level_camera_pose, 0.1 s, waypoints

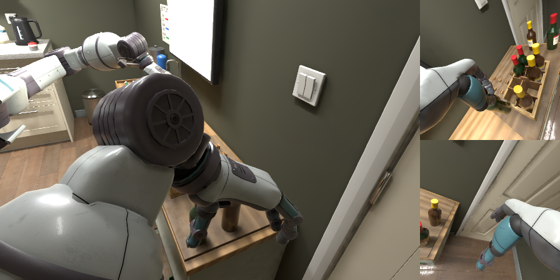R 58 330 239, 1 100 0, 99 -1 17, 119, tips 21 -14 152, 30 130 154, 6 130 155. L -156 401 864, 6 100 -2, -98 6 18, 7, tips 23 -43 152, 29 -66 152, 5 -76 154. Base. Camera 1397, 2 54 84, 100 -4 0
R514582310501600500599499517119t500500500i500500500m500500500 L461600466506600498402506518007t500500500i500500500m500500500 B500500500

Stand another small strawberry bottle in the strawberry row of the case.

R514583309500600500599500517119 L461605466505600499402505517000t499493498i500499500m501505498
